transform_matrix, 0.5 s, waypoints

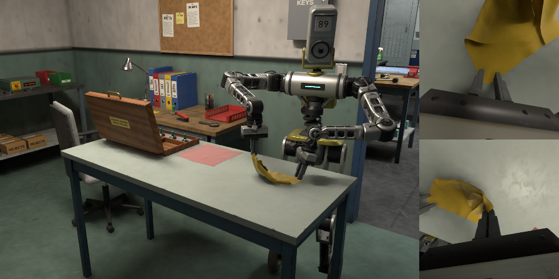R 505 -149 126, 0 0 -100, 57 -82 0, 2. L 425 37 19, 17 -23 -96, -81 -59 0, 22. Base. Camera 1953 413 680, -84 -45 -30, -47 88 -1
right matrix: 0.819 0.573 -0.002 0.505 0.573 -0.819 0.003 -0.149 0.000 -0.004 -1.000 0.126; gripper: 0.002
left matrix: 0.564 -0.808 0.169 0.425 -0.774 -0.589 -0.232 0.037 0.288 0.000 -0.958 0.019; gripper: 0.022
base: 0.000 0.000 0.000

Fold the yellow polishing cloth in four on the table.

right matrix: 0.820 0.572 -0.001 0.505 0.572 -0.820 0.003 -0.149 0.001 -0.004 -1.000 0.126; gripper: 0.001
left matrix: 0.665 -0.725 0.179 0.427 -0.700 -0.689 -0.188 0.009 0.259 0.000 -0.966 0.041; gripper: 0.026
